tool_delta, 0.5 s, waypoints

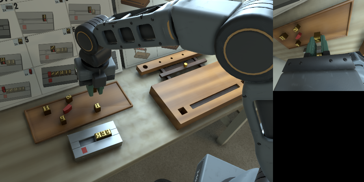R -41 531 437, 0 100 0, 92 0 39, 16. Camera 1389, 12 76 63, 99 -15 0

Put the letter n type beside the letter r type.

R449478499500501569496
